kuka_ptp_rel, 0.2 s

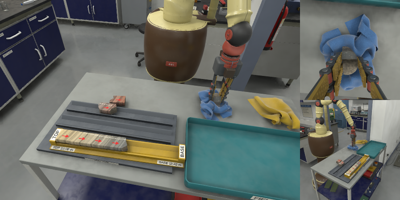R joints -26 7 61 85 0 27 19, 459 215 64, 0 0 -100, 12 -99 0, 32. Torso joints 271. Base. Camera 1110 5 583, -74 -9 -67, -15 99 3

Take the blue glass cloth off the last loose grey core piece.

PTP_REL {A1 0.06, A2 0.47, A3 0.00, A4 -0.38, A5 0.02, A6 -0.09, A7 -0.08}
GRIP(26.9)
